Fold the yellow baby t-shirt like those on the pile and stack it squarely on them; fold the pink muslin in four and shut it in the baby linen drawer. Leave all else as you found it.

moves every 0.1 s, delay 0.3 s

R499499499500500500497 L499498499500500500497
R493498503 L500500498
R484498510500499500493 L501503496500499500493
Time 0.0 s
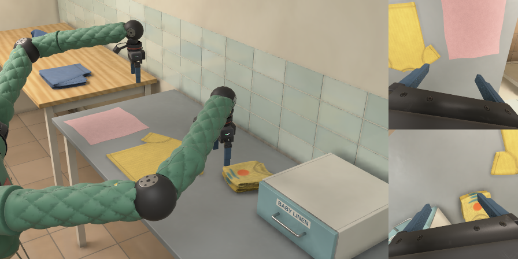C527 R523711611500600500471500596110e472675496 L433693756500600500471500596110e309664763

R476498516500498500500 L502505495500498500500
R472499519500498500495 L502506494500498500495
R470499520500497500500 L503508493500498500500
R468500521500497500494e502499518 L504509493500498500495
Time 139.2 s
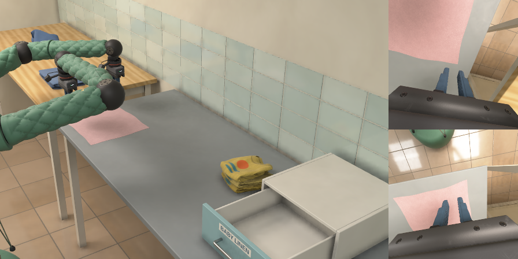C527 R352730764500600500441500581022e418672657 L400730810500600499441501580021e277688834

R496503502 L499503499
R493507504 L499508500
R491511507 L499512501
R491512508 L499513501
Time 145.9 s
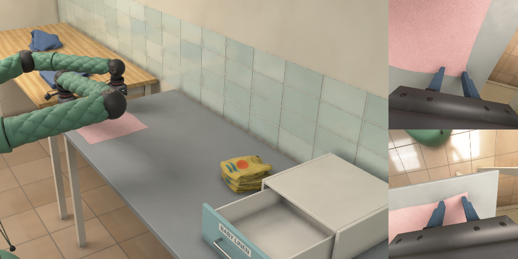C527 R348754768500600500440500580040e418684664 L403755808500600500440500580040e279700834

hold
hold
L500499499
R499500499 L500501499
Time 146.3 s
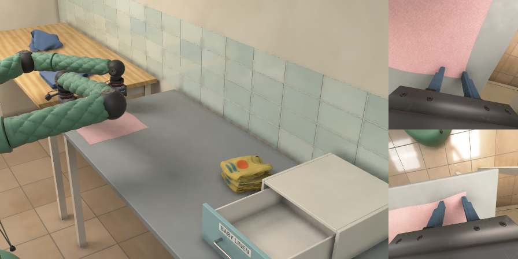C527 R348755769500600500440500580040e418685665 L402755808500600500440500580040e278700835

R499501499 L500502499
R500502498 L500502498
R500501498 L499501498
R500501499 L499502498
hold
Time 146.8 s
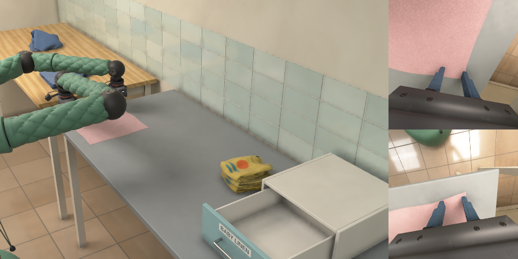C527 R348756769500600500440500580040e418685665 L402756808500600500440500580040e278701835

R500502499
L500501499
R500501499 L500502499
R500501499500501501496 L500502499500500501496
R500501498 L500502498
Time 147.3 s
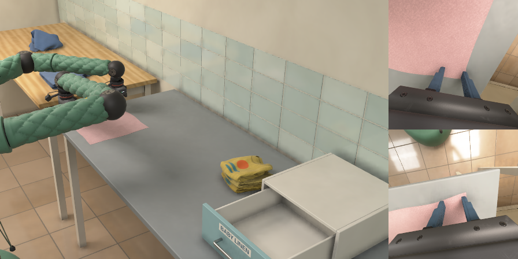C527 R348756769500600500440500580040e418686665 L402756808500600500440500580040e278701835

R501501497500500500493 L501501497500500500496
hold
R501501498500500500497 L501501498501500500497
R501501497 L501501497
R501501497500500500496 L501501497500500500496
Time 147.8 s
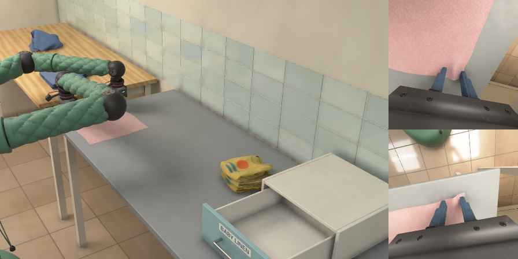C527 R348756768500600500440500580032e418686665 L402756807500600500440500580032e279701834

R501501497 L501501497
R501501497500500500497 L500501497500500500497
R501501497 L500501497
R501501497500500500496 L501501497500500500496
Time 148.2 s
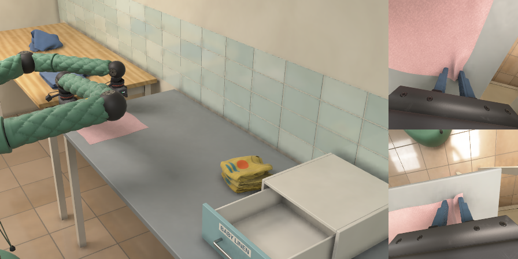C527 R348756768500600500440500580025e418686664 L403756807500600500440500580025e279701834

R501501497
R501501497500500500496 L501501497500500501496
R501501497
R501501497500500500497 L501501497500500500497
